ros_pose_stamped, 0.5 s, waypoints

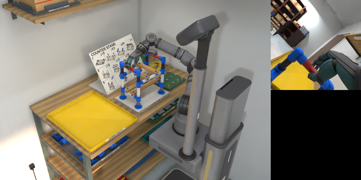R 455 35 275, 6 45 -89, 5 89 45, 18, tips 12 21 104, 18 51 106, 3 52 106. Base. Camera -541 1062 1097, 56 -60 -57, -73 -68 0
pose: {position: {x: 0.4553, y: 0.0355, z: 0.2746}, orientation: {x: 0.029, y: 0.972, z: 0.231, w: 0.022}}
gripper: {position: 0.0180}
thumb: {thumb_x: 0.0124, thumb_y: 0.0207, thumb_z: 0.1041}
index: {index_x: 0.0180, index_y: 0.0509, index_z: 0.1059}
middle: {middle_x: 0.0030, middle_y: 0.0517, middle_z: 0.1056}
base: {forward: 0.0000, left: 0.0000, turn_left: 0.000}

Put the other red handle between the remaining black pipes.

pose: {position: {x: 0.4562, y: 0.0354, z: 0.2881}, orientation: {x: 0.029, y: 0.972, z: 0.231, w: 0.022}}
gripper: {position: 0.0338}
thumb: {thumb_x: 0.0123, thumb_y: 0.0138, thumb_z: 0.1042}
index: {index_x: 0.0180, index_y: 0.0608, index_z: 0.1058}
middle: {middle_x: 0.0030, middle_y: 0.0609, middle_z: 0.1055}
base: {forward: 0.0000, left: -0.0001, turn_left: 0.000}
